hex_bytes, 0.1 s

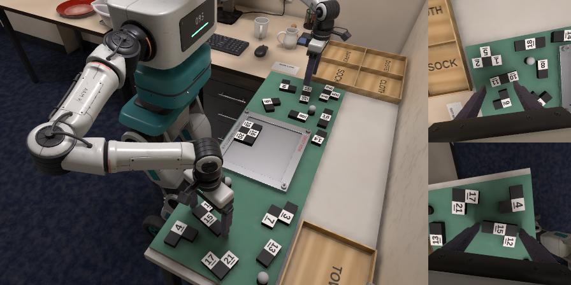R -18 751 437, 0 100 1, -71 -1 71, 112. L 375 691 1025, 0 100 0, -49 0 -87, 77. Base. Camera 788, 0 72 69, 100 1 0

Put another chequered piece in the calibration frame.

80080580D80880A8001F5800800800800800800652800800800
